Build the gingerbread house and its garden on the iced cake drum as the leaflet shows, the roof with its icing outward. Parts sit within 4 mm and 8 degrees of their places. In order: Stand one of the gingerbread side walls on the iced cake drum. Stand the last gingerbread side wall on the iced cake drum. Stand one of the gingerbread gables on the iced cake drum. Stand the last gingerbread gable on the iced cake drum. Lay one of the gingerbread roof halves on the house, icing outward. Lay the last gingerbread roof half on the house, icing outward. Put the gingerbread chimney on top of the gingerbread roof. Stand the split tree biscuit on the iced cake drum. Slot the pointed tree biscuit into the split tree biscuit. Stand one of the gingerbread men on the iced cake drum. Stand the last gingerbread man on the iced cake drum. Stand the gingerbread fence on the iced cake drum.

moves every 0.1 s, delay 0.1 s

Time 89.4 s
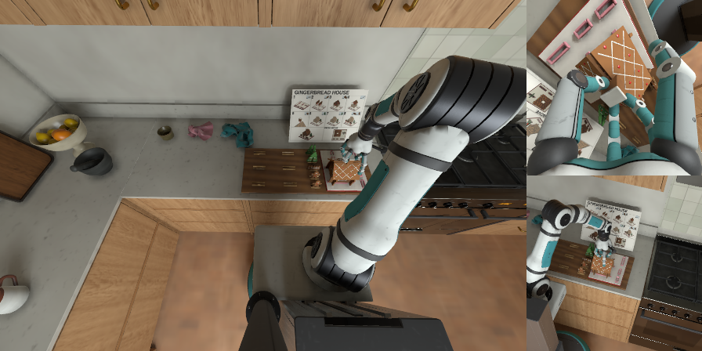C559 R598670376502600501400502499032t500473645i578475649m514518646r486518646l412471647e563542304

Ri490503502m503505500r497504500
Ri490503502m503505501r497505501
Ri490503502m503504501r497504501
Ri490503501
Ri490503501
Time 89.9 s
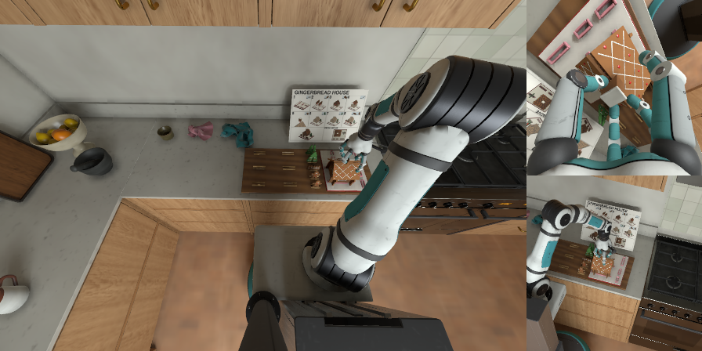C559 R598670376502600501400502499042t500471646i564479652m517524646r483524647l416473649e563542304

Ri490503500
R500498499i487505500l499500500
R500491499i489504499
R499482499500501500500i491503499l499500500
R497475501500506500500i494502499l502501501
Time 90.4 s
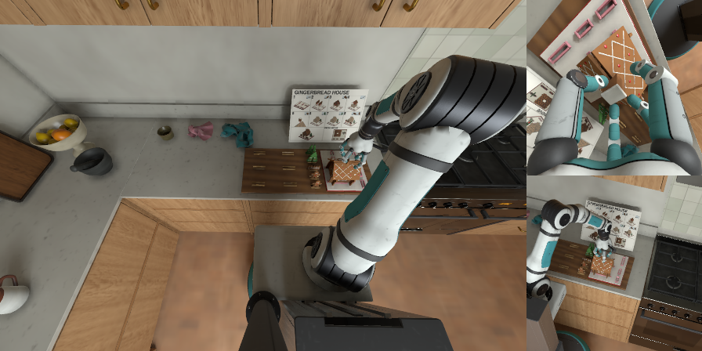C559 R598667376502600501400502499043t500471646i547485652m518525647r482524647l416473649e563542303

R494474505500512499500i495502498
R489481511500516499500i496501498l501500500
R485490516500518499500i496501498
R485499518500518499500i496501498l498499499
R486503517500518499500i496501498l495498498
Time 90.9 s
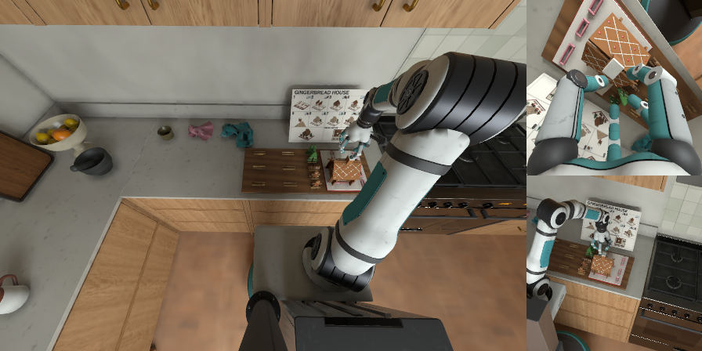C559 R593658382504600500403504525043t500471646i540487649m518525647r482524647l421474651e559540302

R487506515501518499500i496501498
R487507515501518499500l496499498
R487508515501519500500l499500500
R487509515501519499500l502501501
R489509514502518499500l504501501
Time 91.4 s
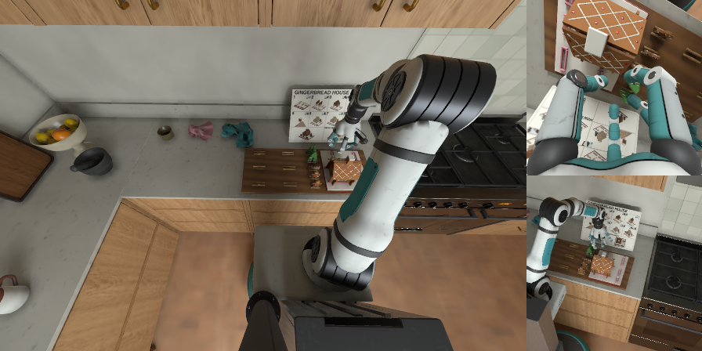C559 R585662391506600499418505556043t500471646i536488647m518525647r482524647l416473649e557543309

R489509514502518499500l501500500
R489509513501518499500l501500500
R488508513501518499500l505502501
R487508513502518499500l506502502
R487509513502518499500l506502502
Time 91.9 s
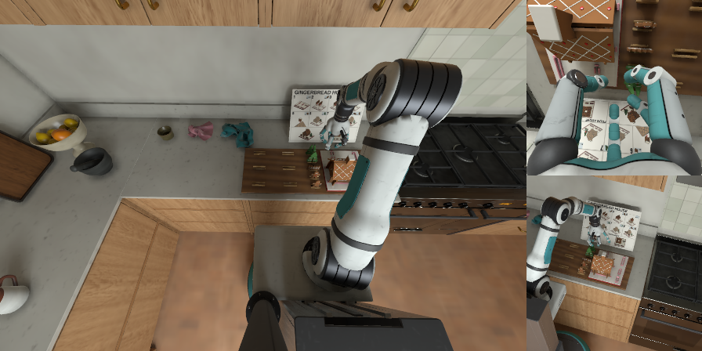C559 R578668399508600499444505583043t500471646i536488647m518525647r482524647l423475651e555549317

R487510513502518499500l506502501
R488511513502518498500
R487512514502518498500l504501500
R486513514502518499500l505502500
R486514515503518499500l505502500
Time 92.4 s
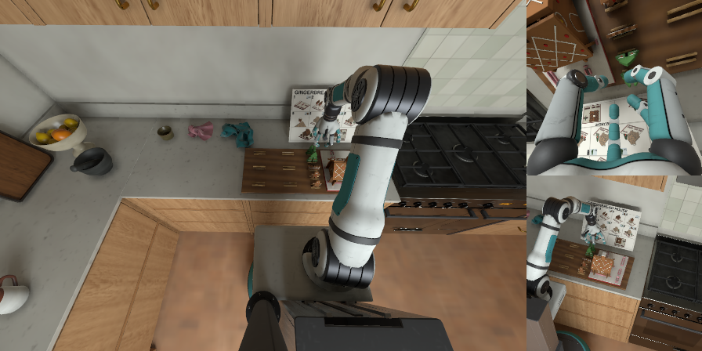C559 R572674406510599499472504596043t500471646i536488647m518525647r482524647l430477652e553553323

R487515515503518499500l506502500
R489515512503515499500l506502500
R492514509502512499500l506502500
R496508504501507500500l506502500
Rl505502500
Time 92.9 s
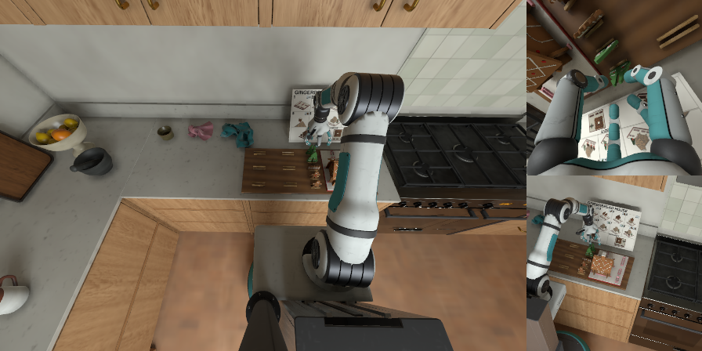C559 R566682413512599499500501600043t500471646i536488647m518525647r482524647l439480652e550560330

Rl505501499
Rl504501499
R500500499l504501499
Rl504501499
Rl504501499
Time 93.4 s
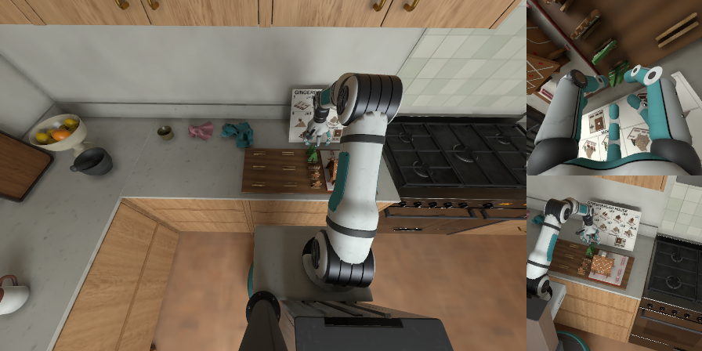C559 R566682413512599500500500600043t500471646i536488647m518525647r482524647l446482651e550561330

Rl504501499
Rt500508501m497495501r504495501l504502499
Rl504502498
Rt500510500r504495500l504501498
Rt500507499m496495499r504495499l504501498
Rm497496499l504501498
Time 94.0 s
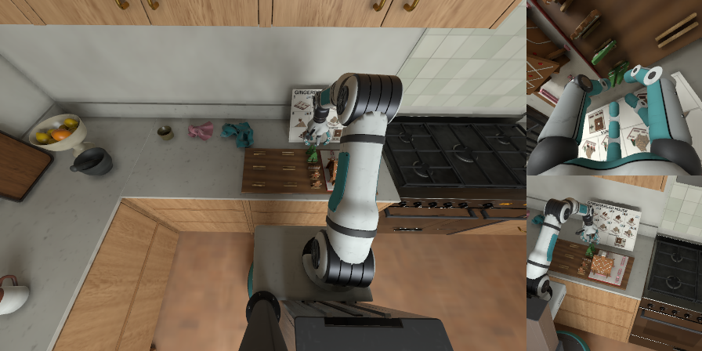C559 R566682413512599500500500600031t500479647i536488647m515521648r485520648l453485649e550561330

hold
Rl502501499
hold
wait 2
R501507499
R502516499500501500500
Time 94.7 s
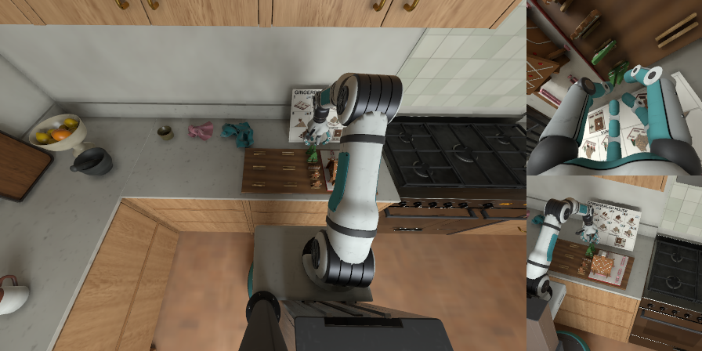C559 R566682413512599500500500600022t500484646i536488647m512517647r488517647l457486647e550561330

R502521499
R501521499
R501518499501500500500
R501513499
R501507499
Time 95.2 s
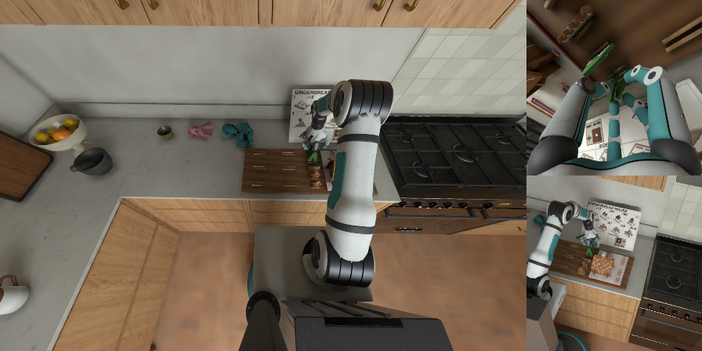C559 R566693413512599500501500600022t500484646i536488647m512517647r488517647l457486647e551566334

hold
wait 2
Rt500514495m496495500r504494500
Rt500515494m493490494r507490494
Rt500515494m493490494r507490494
Rt500515492m493490493r507490493
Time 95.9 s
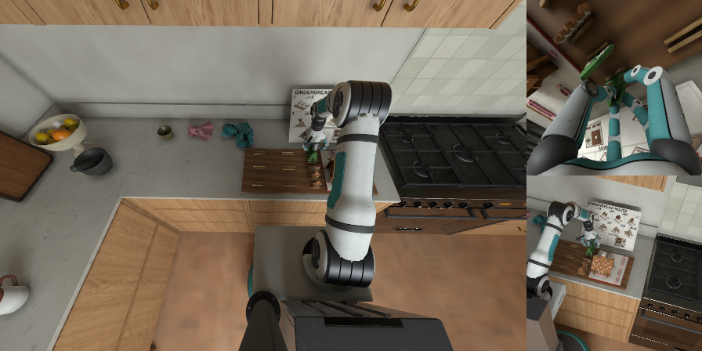C559 R566694413512599500501500600009t500494643i536488647m509513646r491513646l457486647e551567335

Rt500514493m493490493r506489493
Rt500514492m494490493r505489493
Rt500515491
Rt500515490m495489493
hold
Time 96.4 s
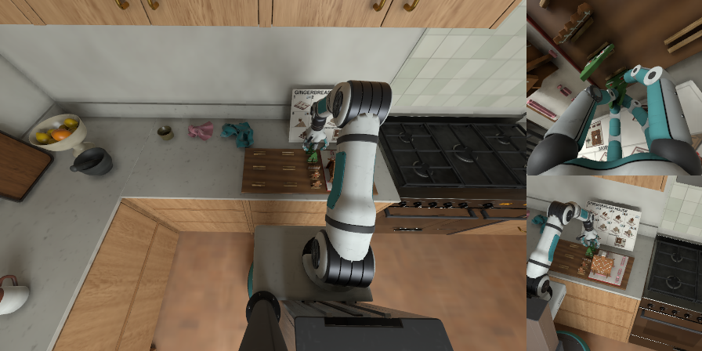C559 R566694413512599500501500600005t500497644i536488647m507513645r493513645l457486647e551567335

Rr505487492
hold
hold
R501491498500501500500
R502484497500504500500
R506483497501510500500
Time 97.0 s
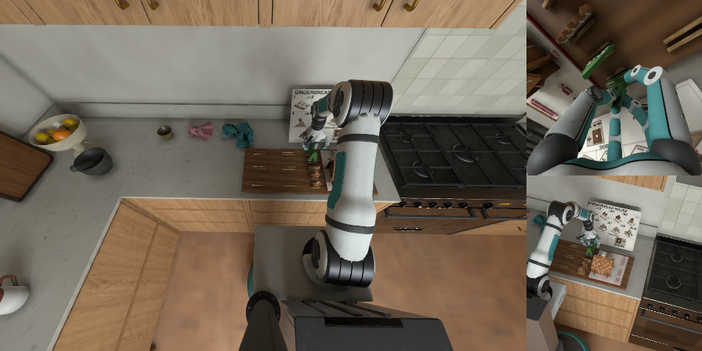C559 R566692413512599500503500600006t500498644i536488647m507513645r493513645l457486647e551566334

R511488497501516500500
R513492497500518500500
R514494497500519500500
R514495497501519500500
R513496497501518500500
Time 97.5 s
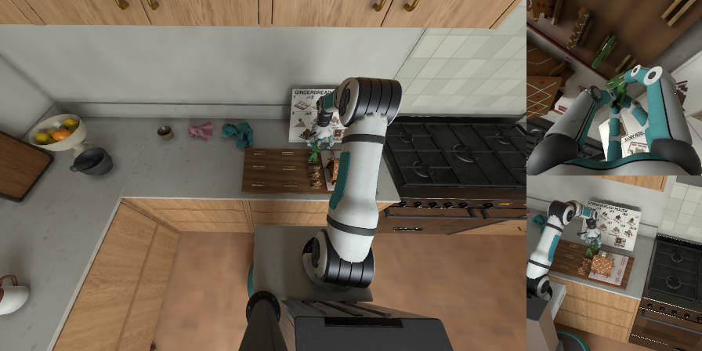C559 R572687412512599497532499595006t500498644i536488647m507513645r493513645l457486647e553564332

R513497497501518500500
R513497496501519499500
R513497496500519499500
R513497497500519499500
R513497497501519500500
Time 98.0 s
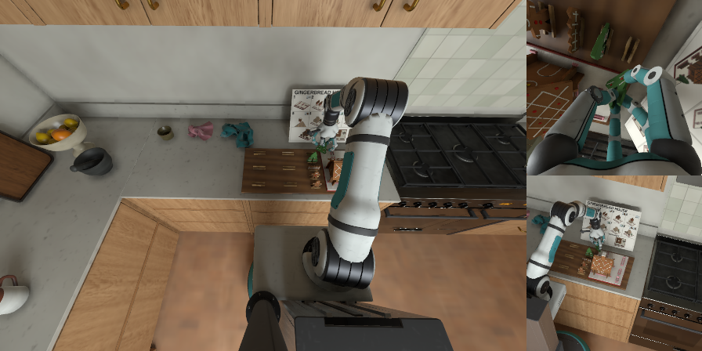C559 R579686411511599494563498578006t500498644i536488647m507513645r493513645l457486647e556564332

R512497497501518500500
R512498496501518499500
R513498497500518499500
R513498497500519499500
R512498496501519499500
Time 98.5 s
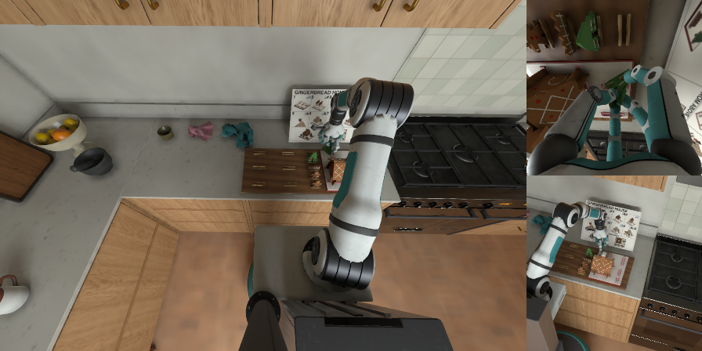C559 R585685410510599492586496551006t500498644i536488647m507513645r493513645l457486647e559566332

R513499496501518499500
R514499497500518499500
R514501497500519499500
R513502496500519498500
R512505496500517498500
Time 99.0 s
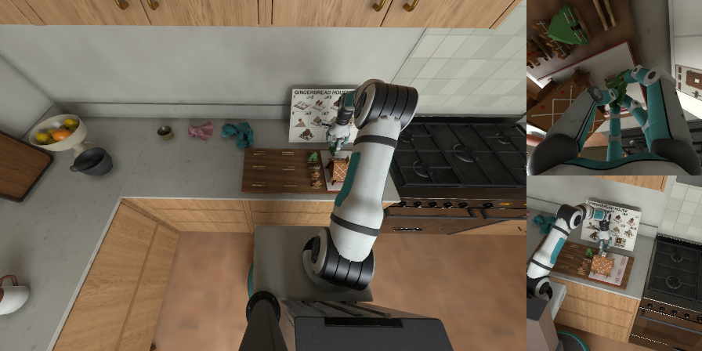C559 R592685408508599489598494518006t500498644i536488647m507513645r493513645l457486647e563567333

R509506497501515499500
R505504498501509499500
hold
R500499499500501500500
hold
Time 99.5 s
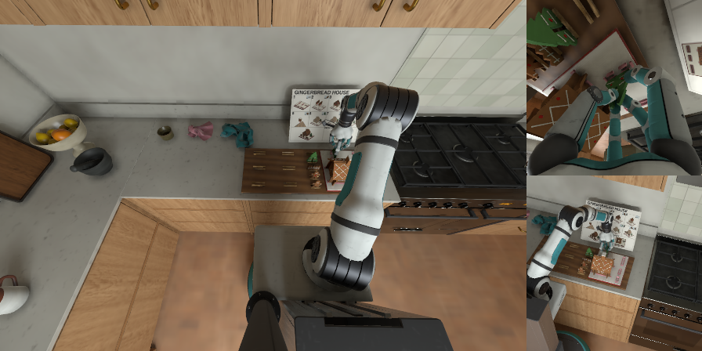C559 R595688407508599488600492500006t500498644i536488647m507513645r493513645l457486647e565569333

hold
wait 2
R501503499500501502500
R501508500500502504500
R502509499499502503500
R501507499
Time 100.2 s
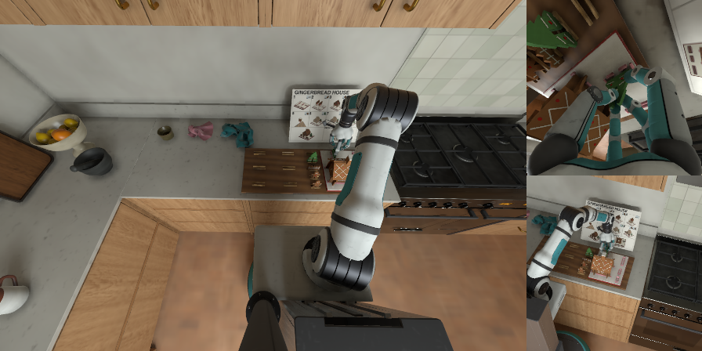C559 R596689408505599488600495498006t500498644i536488647m507513645r493513645l457486647e566571334

R500504499
hold
hold
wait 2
Rt500492500i497501500m503505500r497505500l493497500
hold
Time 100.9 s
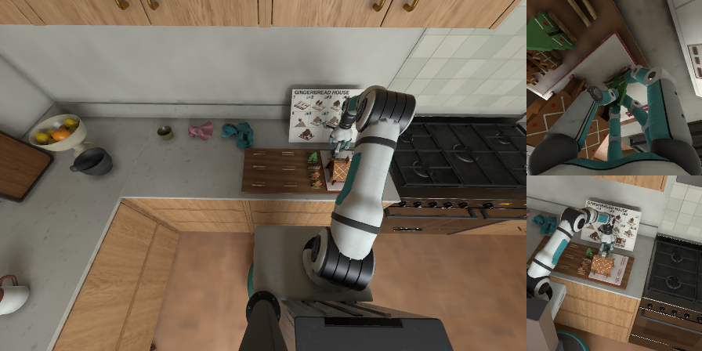C559 R596692408504599487600496498006t500498644i536488647m507513645r493513645l457486647e567573335

Rt500492500m504505500r497505500
Rt500490501m504505500r496505500l497499500
Rt500490503m502501501r498501501
Rt500493503m501499502r499499501
Rm500497501
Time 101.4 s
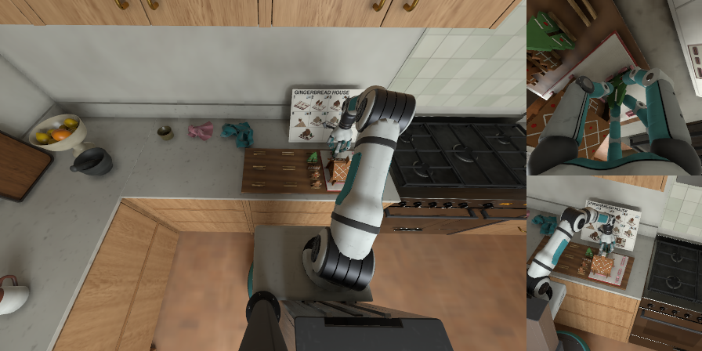C559 R596692408504599487600496498025t500483645i533489647m512519645r488519645l450483647e567573335

Rt500500501m500498501r500498501
hold
hold
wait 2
R500491499
R501481498
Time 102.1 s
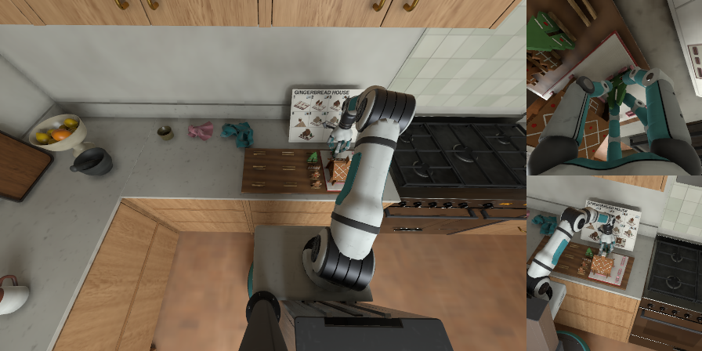C559 R596692408504599487600496498024t500482647i533489647m512517646r488517647l450483647e567573335

R501474498498495499500
R500471499496489497500
R497471500494486496500
R493473499493485495500
R488478498493484495500
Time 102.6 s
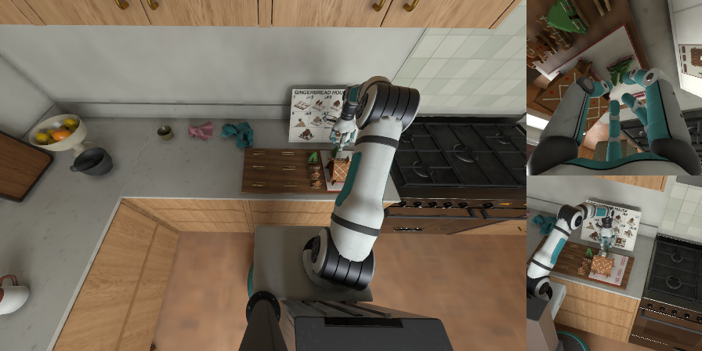C559 R595678407511598482599492514024t500482647i533489647m512517646r488517647l450483647e564568333

R483484497493484495500
R480490497493484495500
R478496496493484494500
R477501496493484494500
R477503496493484495500
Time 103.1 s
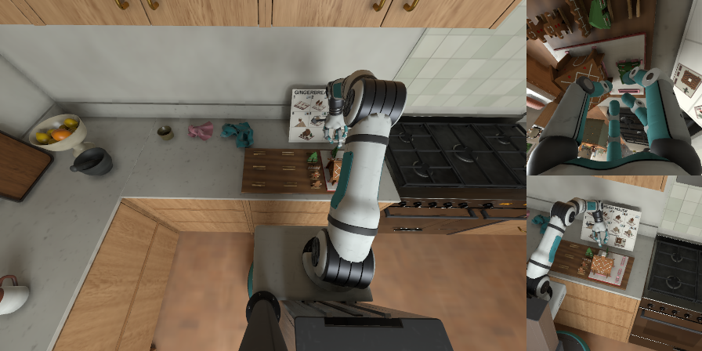C559 R586672406527593475589486544024t500482647i533489647m512517646r488517647l450483647e556565333

R478504496493484495500
R479505496493484495500
R479505496494484495500
R479505496494484494500
R479505495493484494500
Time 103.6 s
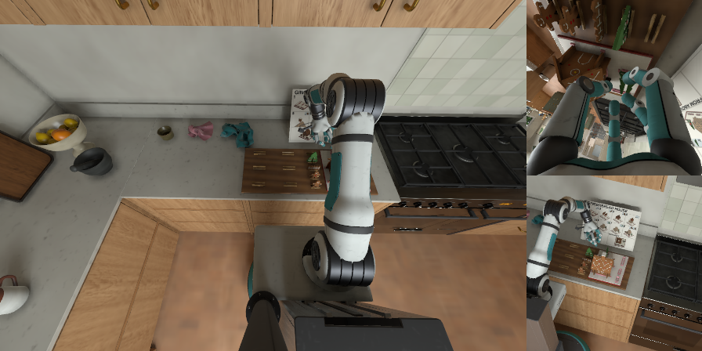C559 R575674404544586475570485570024t500482647i533489647m512517646r488517647l450483647e546565334

R479505495493484494500
R479505494494484494500
R479505494494484494500
R479506494494484494500
R480508494494484494500
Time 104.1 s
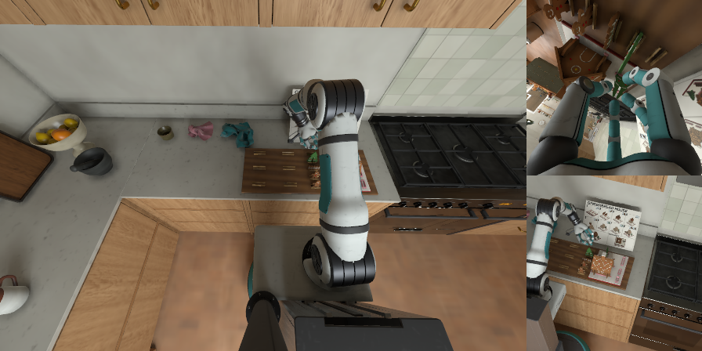C559 R563677402561577481543488589024t500482647i533489647m512517646r488517647l450483647e536566334

R480511494494484494500
R481515494494485494500
R486520495494485494500
R493523495494484494500
R500522496495486494500
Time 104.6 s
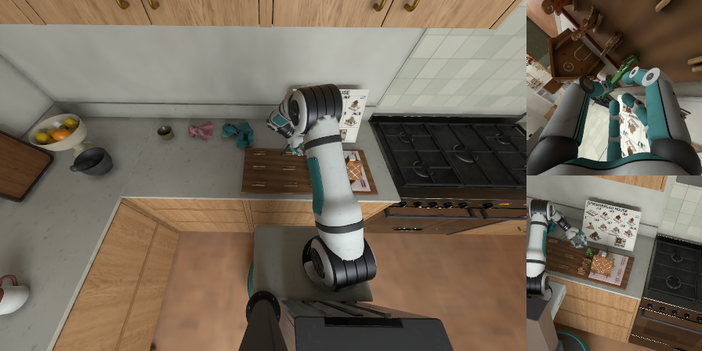C559 R554686400573568492514496599024t500482647i533489647m512517646r488517647l450483647e527570335

R505518497496489495500
R505511498498494498500
R503503499
hold
hold
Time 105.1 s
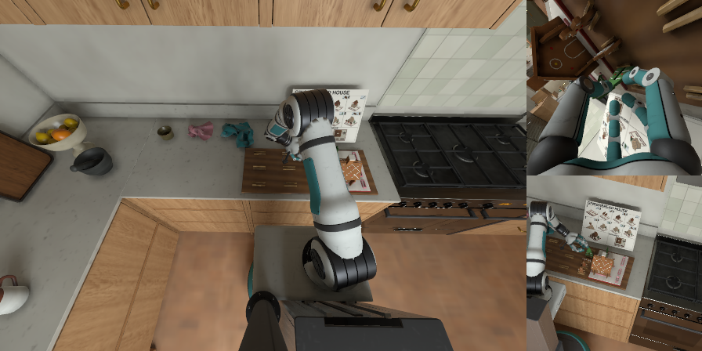C559 R555692399578563499501500600024t500482647i533489647m512517646r488517647l450483647e524574337

hold
hold
hold
R502499499
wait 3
R505505499
R509511500
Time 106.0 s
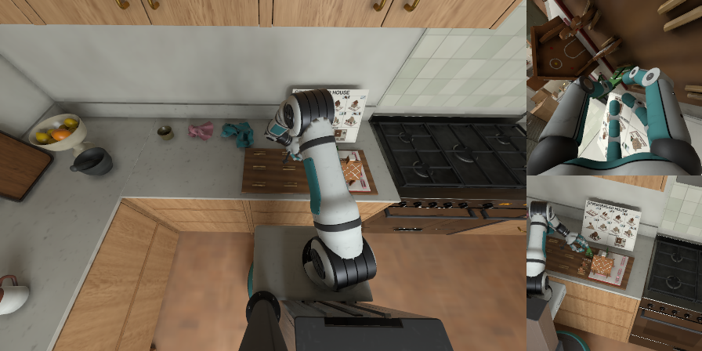C559 R556692400577563499501500600024t500482647i533489647m512517646r488517647l450483647e524574337

R511515500
R511516499
R508513499
R506509499
R503504499
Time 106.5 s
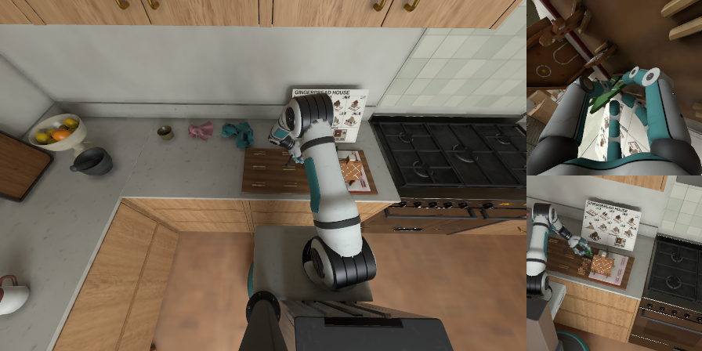C559 R560700400577563499501500600024t500482647i533489647m512517646r488517647l450483647e526579340

hold
hold
Rt500509500m497495500r503495500
Rt500514495m493491495r507490494
Rt500516493m493490494r507490494
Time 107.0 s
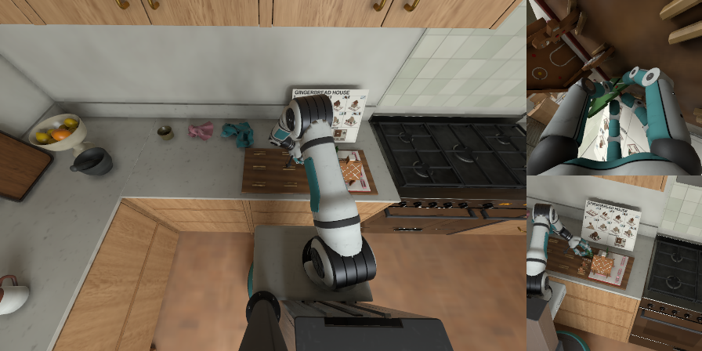C559 R561701400577563499501500600018t500486647i533489647m511515646r489515647l450483647e526580340

Rt500518490m493490493r507490493
Rt500516491m493490493r507490493
hold
Rm494489492r506489492
hold
Rt500513492
Rr505489493
hold
